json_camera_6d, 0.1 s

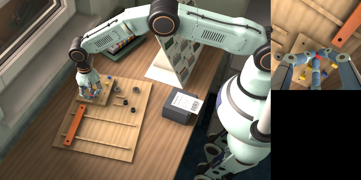R -182 20 1430, 9 68 73, -97 -10 21, 8, tips 0 -10 146, 12 7 147, -11 6 147. Base. Camera 1149, 1 -66 -75
{"arm": {"position": [-0.182, 0.020, 1.430], "rotation": [-0.211, 0.730, -0.650, -0.974, -0.099, 0.205], "gripper": 0.008, "thumb": [0.000, -0.010, 0.146], "index": [0.012, 0.007, 0.147], "middle": [-0.011, 0.006, 0.147]}, "base": [0.000, 0.000, 0.000]}

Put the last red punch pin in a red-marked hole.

{"arm": {"position": [-0.182, 0.020, 1.431], "rotation": [-0.211, 0.730, -0.650, -0.974, -0.099, 0.206], "gripper": 0.000, "thumb": [0.000, -0.009, 0.145], "index": [0.005, 0.003, 0.144], "middle": [-0.004, 0.002, 0.144]}, "base": [0.000, 0.000, 0.000]}
